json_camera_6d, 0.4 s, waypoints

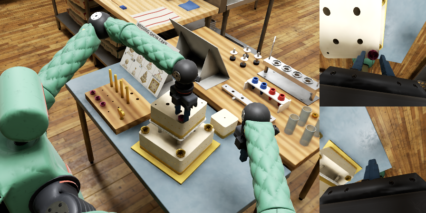R 303 186 1135, -1 75 66, 36 62 -70, 0. L 88 33 1241, -1 75 66, 58 54 -60, 42. Base. Camera 1151, 1 -75 -66
{"right": {"position": [0.303, 0.186, 1.135], "rotation": [0.934, -0.229, 0.274, 0.357, 0.624, -0.695], "gripper": 0.000}, "left": {"position": [0.088, 0.033, 1.241], "rotation": [0.812, -0.380, 0.443, 0.583, 0.544, -0.603], "gripper": 0.042}, "base": [0.000, 0.000, 0.000]}

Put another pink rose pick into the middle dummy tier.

{"right": {"position": [0.303, 0.186, 1.134], "rotation": [0.934, -0.229, 0.274, 0.357, 0.624, -0.696], "gripper": 0.000}, "left": {"position": [0.046, -0.027, 1.240], "rotation": [0.812, -0.380, 0.443, 0.584, 0.544, -0.603], "gripper": 0.042}, "base": [0.000, 0.000, 0.000]}
